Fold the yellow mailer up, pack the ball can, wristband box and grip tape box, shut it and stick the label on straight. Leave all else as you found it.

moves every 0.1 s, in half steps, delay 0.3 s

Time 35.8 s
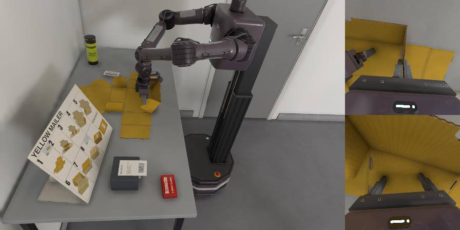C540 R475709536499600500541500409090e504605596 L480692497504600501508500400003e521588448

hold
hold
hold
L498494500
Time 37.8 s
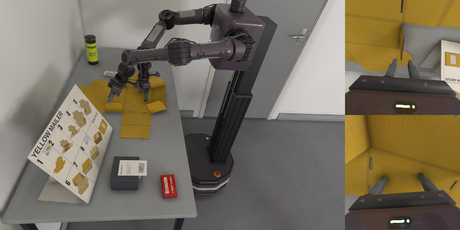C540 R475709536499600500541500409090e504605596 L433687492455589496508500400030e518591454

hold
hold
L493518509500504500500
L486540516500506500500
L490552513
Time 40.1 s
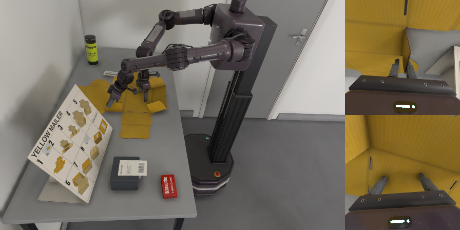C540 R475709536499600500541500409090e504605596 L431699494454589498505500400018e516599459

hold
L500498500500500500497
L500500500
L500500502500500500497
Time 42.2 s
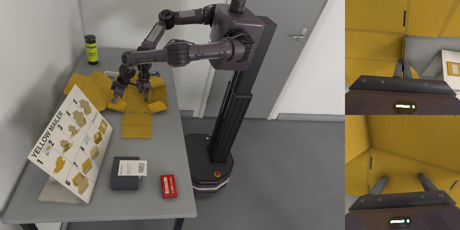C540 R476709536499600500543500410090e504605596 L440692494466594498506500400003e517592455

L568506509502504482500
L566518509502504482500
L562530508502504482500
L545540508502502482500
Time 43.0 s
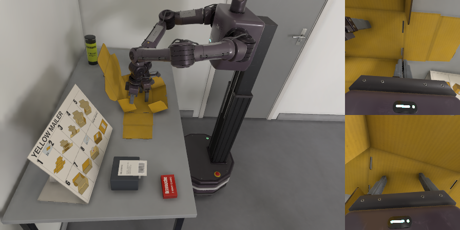C540 R476709536500600500543500410090e504605596 L464692495488599500506500400003e520590449

L496558503501502490500
L498542502501502494507
L498536502
L500534502
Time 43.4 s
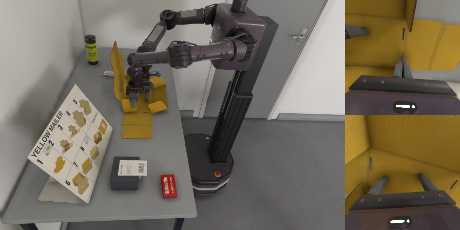C540 R476709536499600500543500410090e504605595 L466701496497600500505500400003e517596456

L501528504500502498500
L509526505
L515528504
L517528504
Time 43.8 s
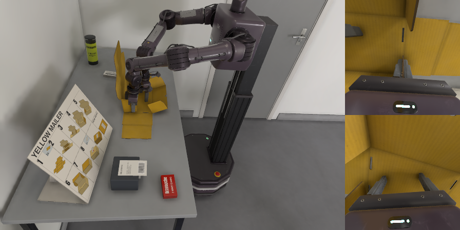C540 R476709536500600500542500409090e504605595 L466706496499600500505500400003e517599458

hold
hold
hold
R501484506 L512522502501502490490
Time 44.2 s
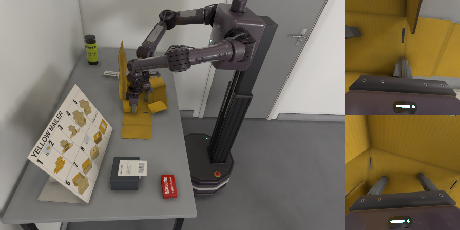C540 R476709536500600500542500409090e504605595 L466707496496600500506500400003e517599456

R499446506500496498460
R496406501500488500460e494442519
R505392505500482500460e492426517
R524406525501498492500e498424531
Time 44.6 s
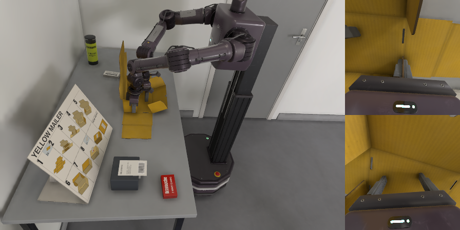C540 R476708537500600500542500409090e504605596 L466708496496600500506500400003e517599456

R545428551502520486500e506432546
R564448570505538479460e512452561
R575462581505548477464e520464572
R582482584507550475500e522486578
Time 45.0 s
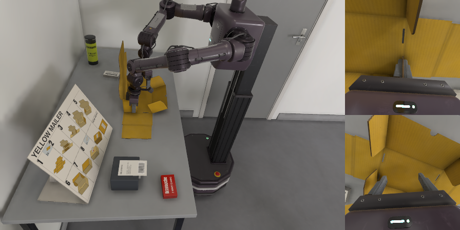C540 R478687539502600500548499412080e503590602 L466708496497600500506500400002e517599456

R581496580509544475500e523506568
R553502549508528483500
R518502516
hold
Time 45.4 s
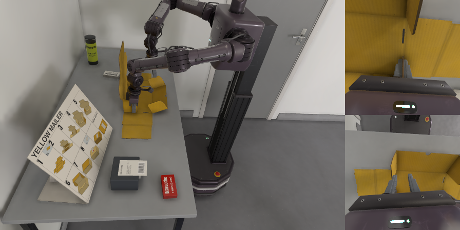C540 R493678556517598501517498402030e507582618 L466708496497600500506500400002e517599456

hold
hold
hold
R498502502
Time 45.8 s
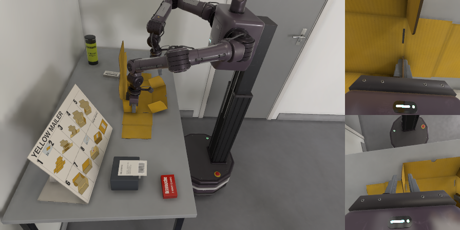C540 R500679562525597501505500400030e509583624 L466708496497600500506500400002e517600456

R496502503
R496502501
hold
hold
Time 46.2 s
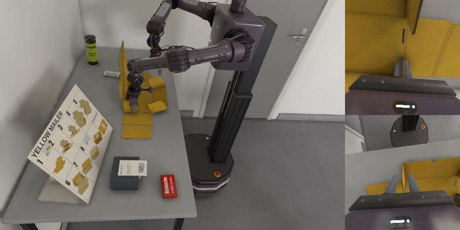C540 R500679562525597502505500400030e509583624 L466708496497600500506500400002e517600456

R500524502500498500500
R498548502500494500500
R500554498
R499548496
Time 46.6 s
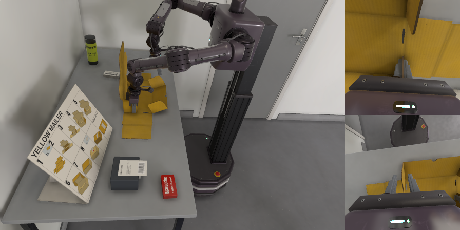C540 R499680562525597502505500400030e509583624 L466708496497600500506500400002e517600456

R502530498
hold
hold
R500500500500500500497
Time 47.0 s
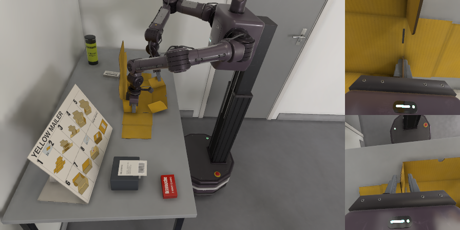C540 R499691562525597502508500400030e507589621 L466708496496600500506500400002e517600455

hold
hold
R500500500500500500497
hold
R500500500500500500497
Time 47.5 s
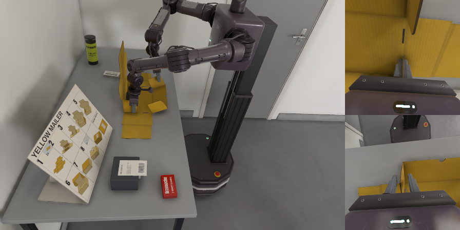C540 R499691562525597502508500400027e507590621 L466708496496600500506500400002e517600456

hold
R500500502500500500497
hold
R500500500500500500497
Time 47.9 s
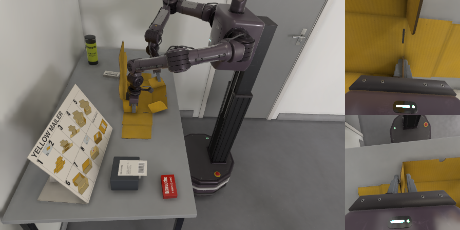C540 R499691562525597502508500400021e507590621 L466708496496600500506500400002e517600456

hold
R500498500500500500497
hold
R500500500500500500497
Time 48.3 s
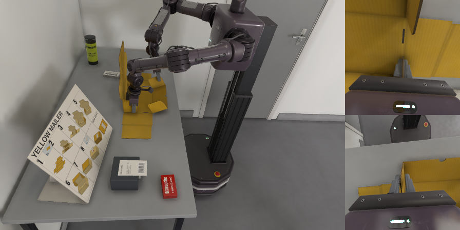C540 R499691562525597502508500400015e507590621 L466708496496600500506500400002e517600456

hold
R502500500500500500497
hold
hold
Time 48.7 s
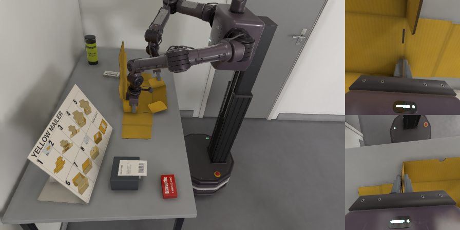C540 R499691562525597502508500400008e507590621 L466708496496600500506500400002e517600456

hold
R502500502500500498497
hold
hold
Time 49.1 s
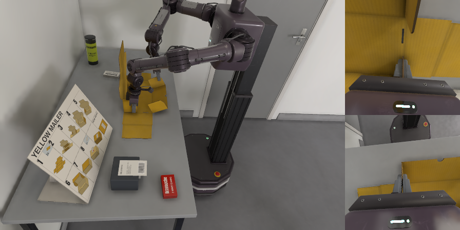C540 R499691562524597502508500400003e507590621 L466708496496600500506500400002e517600456

R474494499501500506507
R445490497500500514500e496484484
R426490492499502520500
R419496484495504525500
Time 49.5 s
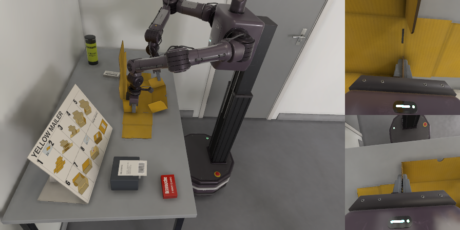C540 R499691562525597501507499400002e507590621 L466708496496600500506500400002e517600456

R425508484495504523507 L517522504
R428520487495502523500
R444532491496502519500
R462544491496502515500
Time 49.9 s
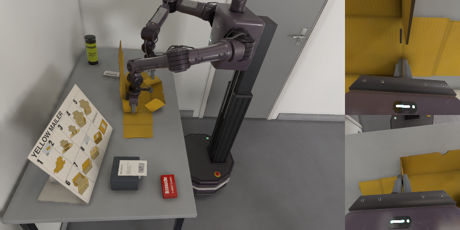C540 R487689562516599503509502400004e506587618 L466708496496600500506500400002e517600456

R481552494497502510500e496526488
R497558496e496528486
R506562497498502502500e498532488
R502556500499500504500
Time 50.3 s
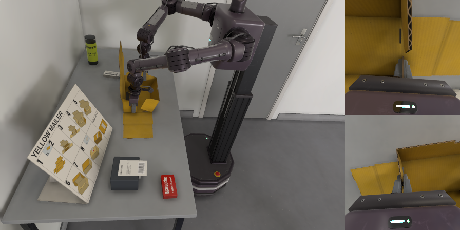C540 R474694560504600501508501400004e505589615 L466708496496600500506500400002e517599456

R504546499501500504507
R506534499500500502500
R506528499
R504532499
